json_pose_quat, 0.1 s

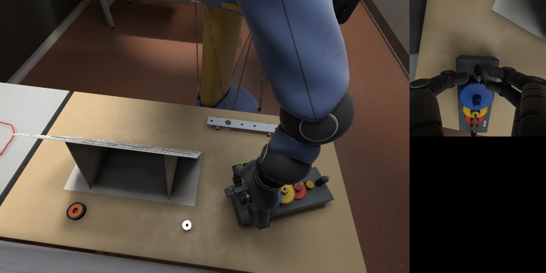R 487 -851 912, -3 3 -100, -76 64 4, 32, tips 0 -28 159, 15 26 160, -15 26 160. Base. Camera 465 -1059 1472, -29 45 -85, 80 59 4
{"arm": {"position": [0.487, -0.851, 0.912], "rotation": [0.009, 0.421, -0.907, -0.019], "gripper": 0.032, "thumb": [0.000, -0.028, 0.159], "index": [0.015, 0.026, 0.160], "middle": [-0.015, 0.026, 0.160]}, "base": [0.000, 0.000, 0.000]}

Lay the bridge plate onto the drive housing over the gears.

{"arm": {"position": [0.487, -0.850, 0.934], "gripper": 0.045, "thumb": [0.000, -0.035, 0.159], "index": [0.015, 0.033, 0.160], "middle": [-0.015, 0.033, 0.160]}}
